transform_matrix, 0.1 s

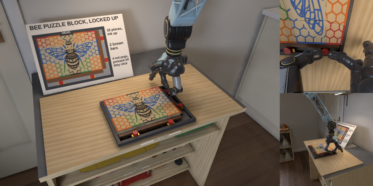R 716 -220 39, 4 -2 -100, 95 -32 5, 10, tips 0 -20 160, 30 104 172, 0 13 161, -30 102 173. Camera 263 371 591, 58 -54 -62, -68 -74 1
matrix: 0.320 0.946 0.043 0.716 0.947 -0.320 -0.016 -0.220 -0.001 0.046 -0.999 0.039; gripper: 0.010; thumb: 0.000 -0.020 0.160; index: 0.030 0.104 0.172; middle: 0.000 0.013 0.161; ring: -0.030 0.102 0.173

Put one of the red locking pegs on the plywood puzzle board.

matrix: 0.320 0.946 0.045 0.716 0.947 -0.320 -0.016 -0.222 -0.001 0.048 -0.999 0.061; gripper: 0.000; thumb: 0.000 -0.005 0.149; index: 0.030 0.100 0.175; middle: 0.000 -0.011 0.145; ring: -0.030 0.099 0.175
